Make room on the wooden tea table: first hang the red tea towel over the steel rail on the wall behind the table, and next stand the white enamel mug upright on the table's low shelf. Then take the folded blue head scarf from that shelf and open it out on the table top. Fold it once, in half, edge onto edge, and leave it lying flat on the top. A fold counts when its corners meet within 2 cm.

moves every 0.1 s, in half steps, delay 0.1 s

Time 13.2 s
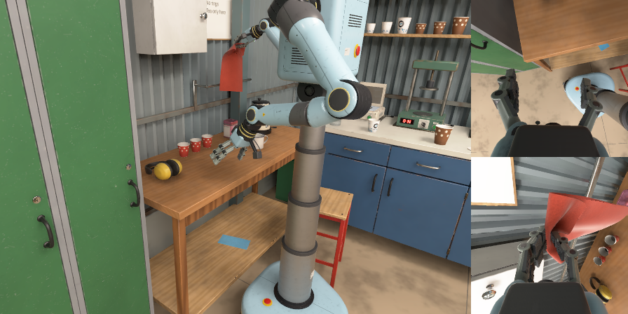C522 R501513731432546557545588484007e590540665 L493611525454583532574517565104e572539452

R463462566500510516500
R453478567500506512500
R449488566499504510500
R450492564499502510500
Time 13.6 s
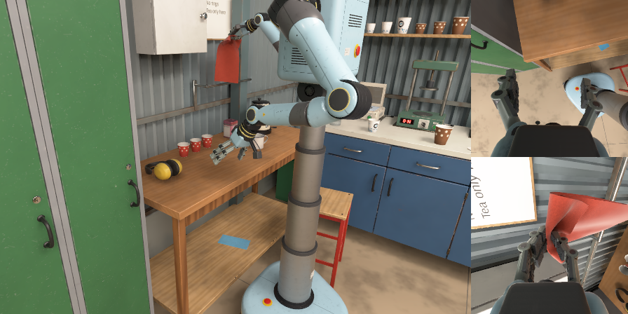C522 R493504746431539561533592479006e580530669 L493611525454583532574517565104e572539452

R457494555499502510500
R465494541
R477498523501502504500
R489500510
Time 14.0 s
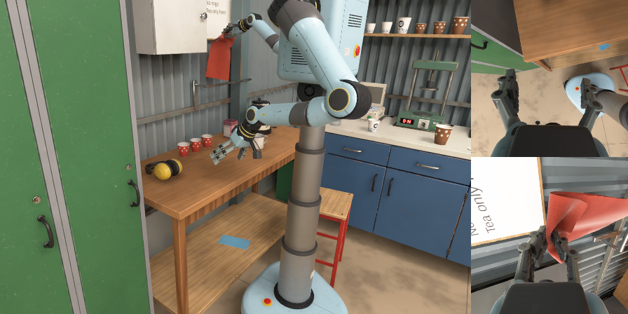C522 R483502758430535562527594477006e571520671 L493611525454583532574517565104e572539452

R496500503
hold
hold
hold
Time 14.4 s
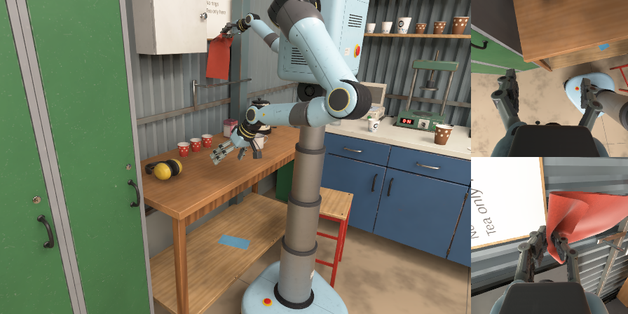C522 R482502760430534562526594477006e570519671 L493611525454583532574517565104e572539452

hold
hold
hold
hold
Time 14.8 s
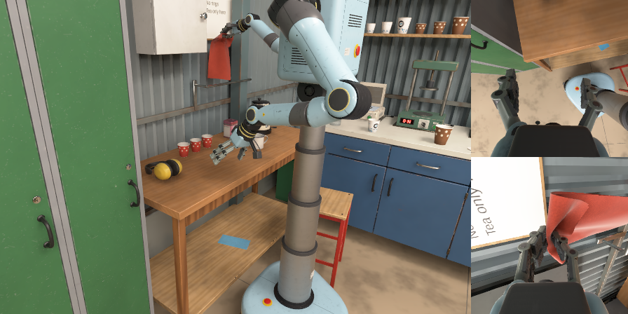C522 R482502760430534562526594477006e570519671 L493611525454583532574517565104e572539452

hold
hold
hold
hold
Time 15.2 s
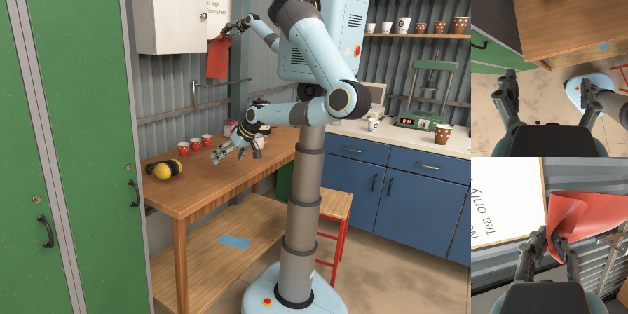C522 R482502760430534562526594477006e570519671 L493611525454583532574517565104e572539452

hold
hold
hold
hold
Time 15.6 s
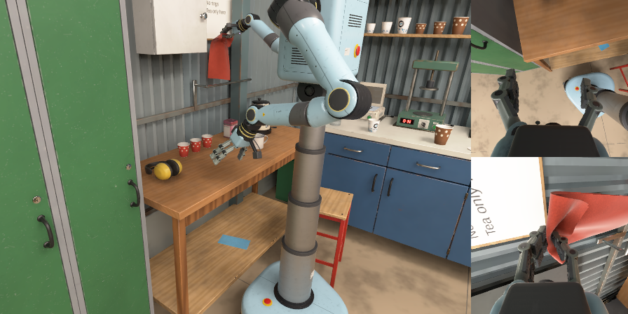C522 R482502760430534562526594477006e570519671 L493611525454583532574517565104e572539452

hold
hold
hold
hold
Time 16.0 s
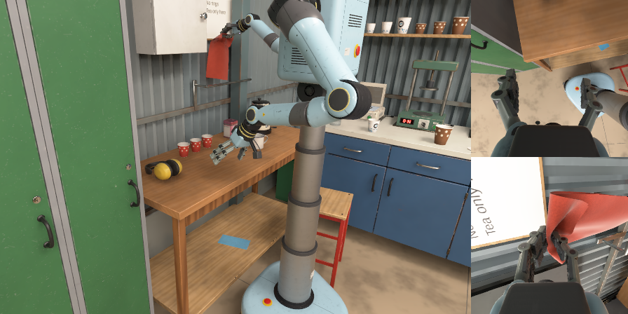C522 R482502760430534562526594477006e570519671 L493611525454583532574517565104e572539452

hold
hold
hold
hold
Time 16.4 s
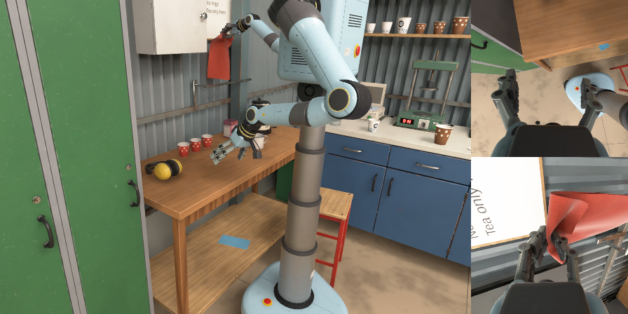C522 R482502760430534562526594477006e570519671 L493611525454583532574517565104e572539452

hold
hold
hold
hold
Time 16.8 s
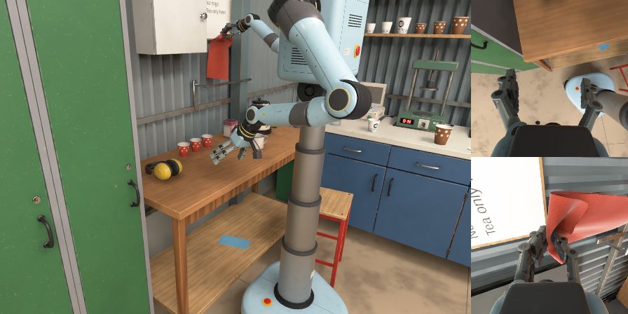C522 R482502760430534562526594477006e570519671 L493611525454583532574517565104e572539452

hold
hold
hold
hold
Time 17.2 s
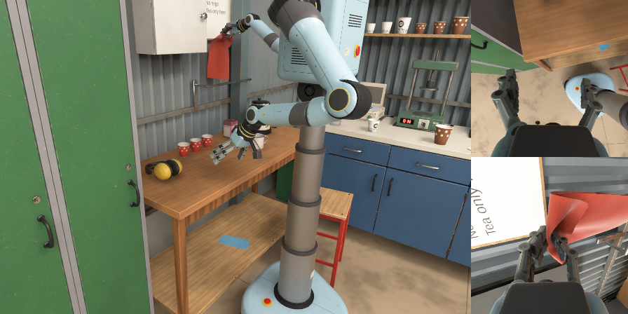C522 R482502760430534562526594477006e570519671 L493611525454583532574517565104e572539452

hold
hold
hold
hold
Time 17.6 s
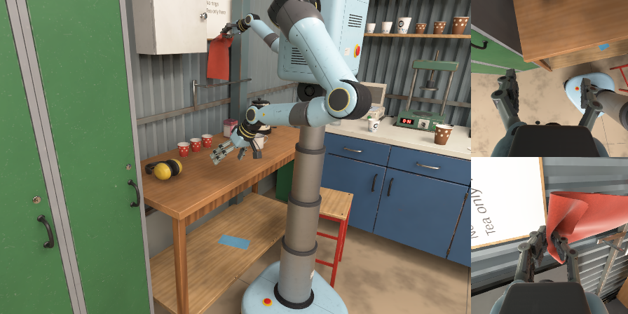C522 R482502760430534562526594477006e570519671 L493611525454583532574517565104e572539452

hold
hold
R498500500500496500500
R494498503500490500500
R487498508500482500500
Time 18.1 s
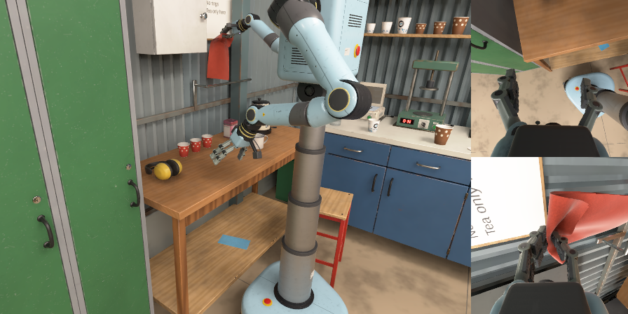C522 R481503760429534561526594478006e570518671 L493611525454583532574517565104e572539452

R481498511500474500500
R480500513500470500500
R481504511500472500500
R487516508500478500500
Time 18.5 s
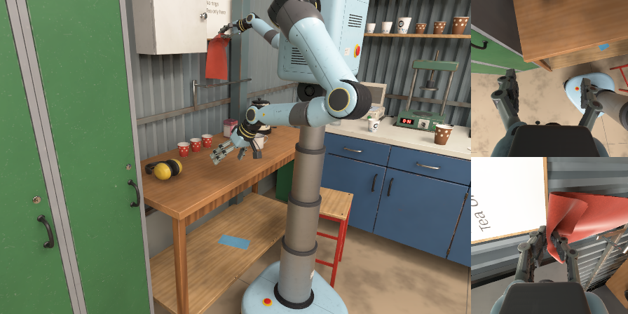C522 R478503762419535548530594482006e569510674 L493611525454583532574517565104e572539452

R493528505500486500500
R496542503
R500554500
R502568498497504496500
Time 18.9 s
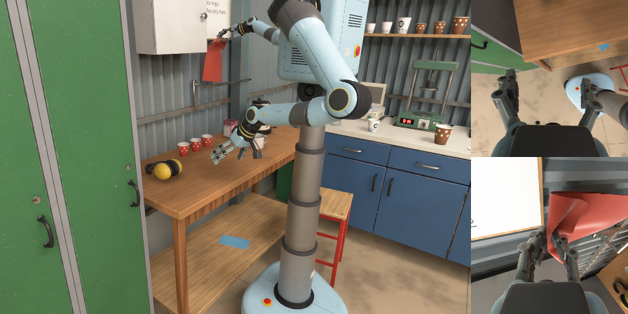C522 R475509763414534538531594486006e568504676 L493611525454583532574517565104e572539452

R504576499497508492500
R504586497497510490500
R506590497494512489500
R511590494492512487500
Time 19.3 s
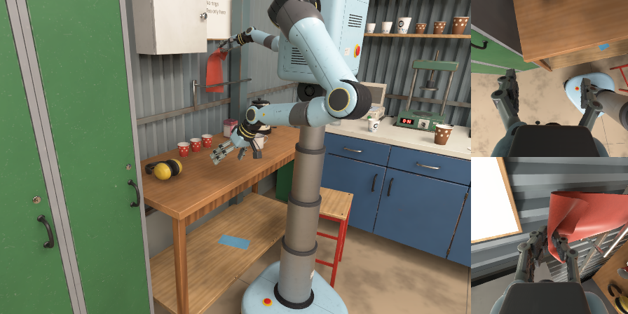C522 R476525763418539541535592482006e569511674 L493611525454583532574517565104e572539452

R517586490492512487500
R527578480492512485500
R538568472490512485500
R544564467490510485500
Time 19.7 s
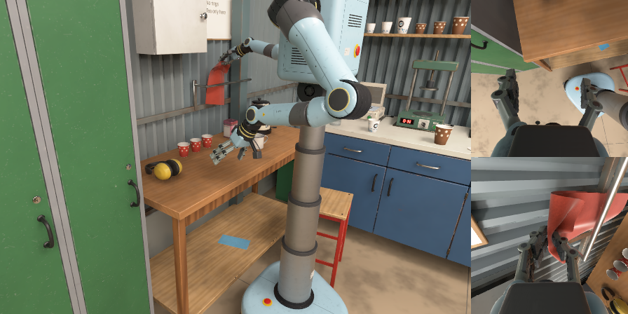C522 R480544760426550546542587473006e570520670 L493611525454583532574517565104e572539452

R546562467490508485500
R542566470490506485500
R537570475490504487500
R529576480492502489500
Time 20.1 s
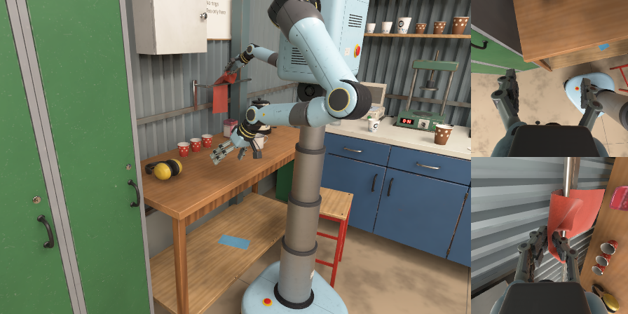C522 R489559754436561547549579464006e577532666 L493611525454583532574517565104e572539452

R522578485495500491500
R511576490495500491500
R502572498495500493500
R495564505495500495500
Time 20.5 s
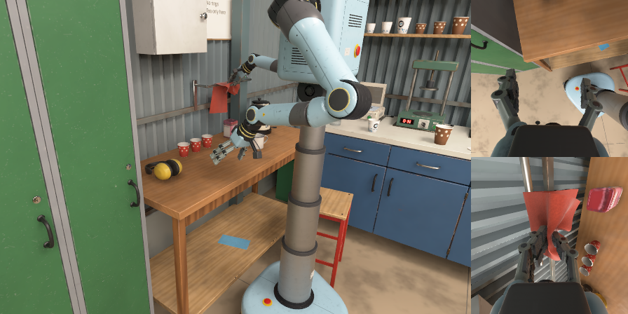C522 R494576750441568544555574460006e579536664 L493611525454583532574517565104e572539452

R491558507
R491538507498500498500
R495524505
hold
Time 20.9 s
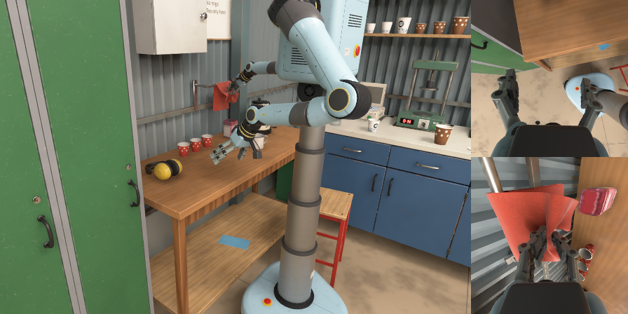C522 R492588751442570542557571458006e572530665 L493611525454583532574517565104e572539452

R500502500
hold
hold
hold
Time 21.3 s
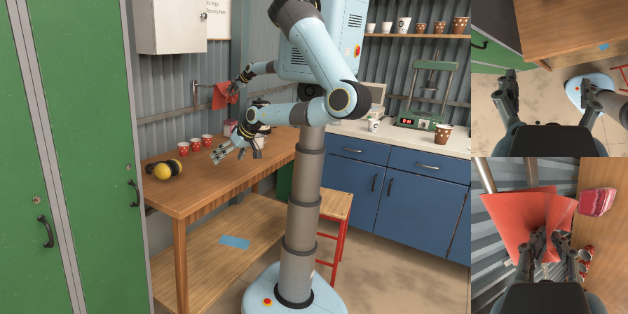C522 R492589752443570542557571458006e571527666 L493611525454583532574517565104e572539452

hold
hold
hold
hold
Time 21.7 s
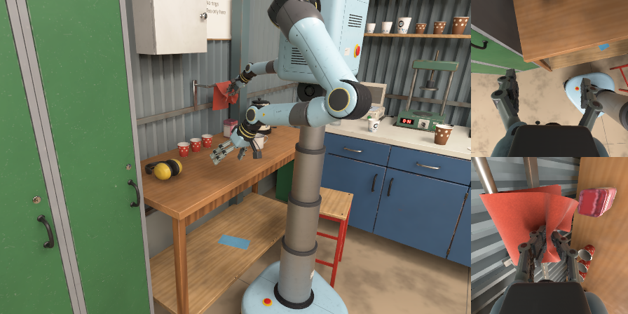C522 R492589752443571542557571458006e571527666 L493611525454583532574517565104e572539452

hold
hold
hold
hold
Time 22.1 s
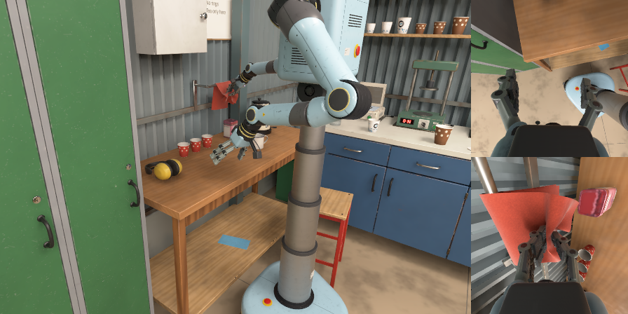C522 R492589752443571542557571458006e571527666 L493611525454583532574517565104e572539452

hold
hold
hold
hold
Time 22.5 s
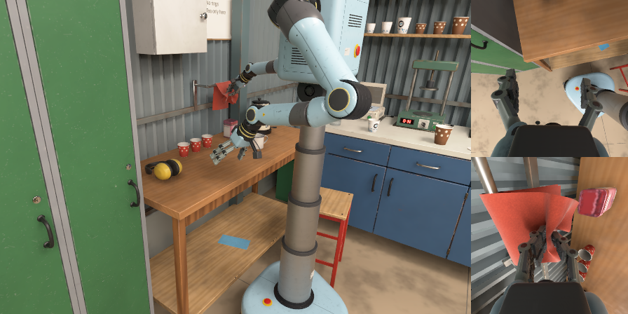C522 R492589752443571542557571458006e571527666 L493611525454583532574517565104e572539452

hold
hold
hold
hold
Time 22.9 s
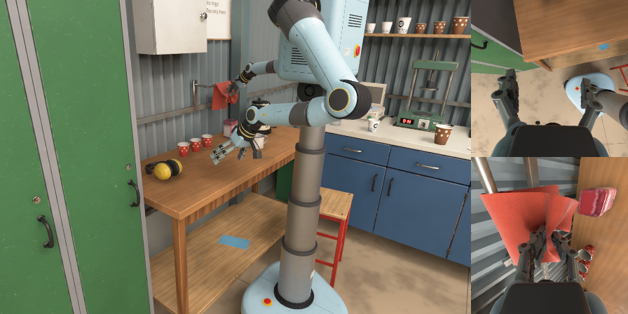C522 R492589752443571542557571458006e571527666 L493611525454583532574517565104e572539452

hold
hold
hold
hold
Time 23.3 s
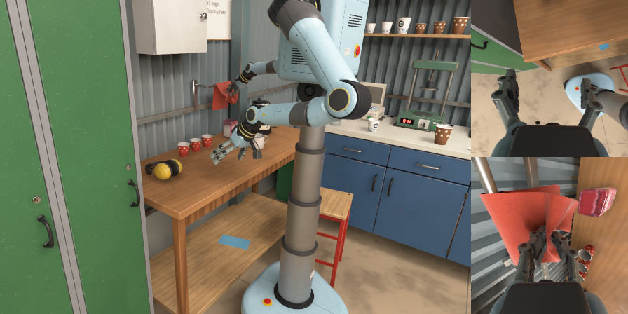C522 R492589752443571542557571458006e571527666 L493611525454583532574517565104e572539452

hold
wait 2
R502500500500500500503
hold
R500502500500500498519
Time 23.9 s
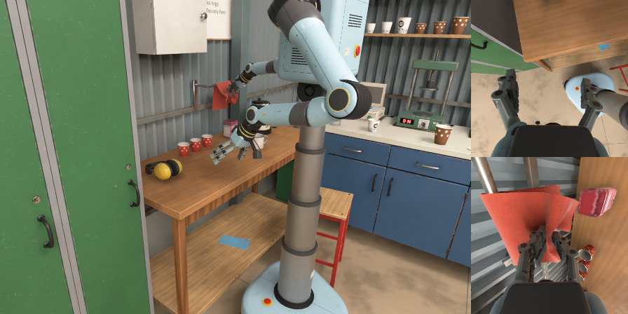C522 R492589752443570542557571458010e571528666 L493611525454583532574517565104e572539452

R502502498
R503500495502500500534
R516496488502496498500
R529490478503494493522
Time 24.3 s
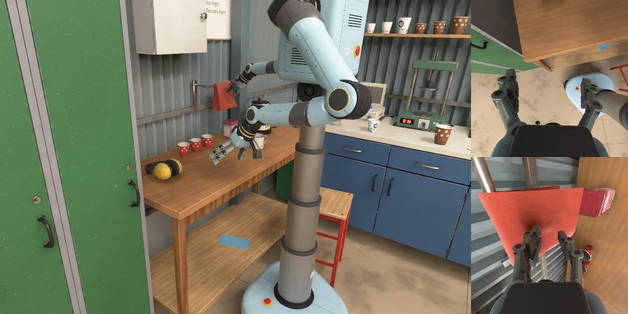C522 R493590751443571542557571459038e571529665 L493611525454583532574517565104e572539452

R546484465505490491500
R556480456507486489500
R556478456508482489500
R549480461508480489500
